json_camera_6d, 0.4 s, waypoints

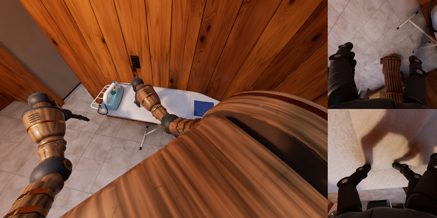R -163 -19 874, 1 60 80, 98 17 -14, 50, tips 0 -37 144, 23 102 129, 0 31 146, -23 102 129. L -560 103 685, 0 60 80, 83 -45 34, 126, tips 0 76 145, 23 -74 147, 0 -74 147, -23 -74 147. Camera 1584, 0 -60 -80
{"right": {"position": [-0.163, -0.019, 0.874], "rotation": [0.217, -0.782, 0.584, 0.976, 0.168, -0.138], "gripper": 0.050, "thumb": [0.000, -0.037, 0.144], "index": [0.023, 0.102, 0.129], "middle": [0.000, 0.031, 0.146], "ring": [-0.023, 0.102, 0.129]}, "left": {"position": [-0.560, 0.103, 0.685], "rotation": [-0.561, -0.661, 0.498, 0.828, -0.448, 0.337], "gripper": 0.126, "thumb": [0.000, 0.076, 0.145], "index": [0.023, -0.074, 0.147], "middle": [0.000, -0.074, 0.147], "ring": [-0.023, -0.074, 0.147]}}

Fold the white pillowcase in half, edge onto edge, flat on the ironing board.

{"right": {"position": [-0.169, -0.018, 0.876], "rotation": [0.220, -0.781, 0.584, 0.976, 0.172, -0.137], "gripper": 0.000, "thumb": [0.000, -0.008, 0.137], "index": [0.023, 0.096, 0.135], "middle": [0.000, -0.006, 0.132], "ring": [-0.023, 0.095, 0.135]}, "left": {"position": [-0.561, 0.103, 0.685], "rotation": [-0.562, -0.661, 0.497, 0.827, -0.449, 0.338], "gripper": 0.126, "thumb": [0.000, 0.076, 0.145], "index": [0.023, -0.074, 0.147], "middle": [0.000, -0.074, 0.147], "ring": [-0.023, -0.074, 0.147]}}
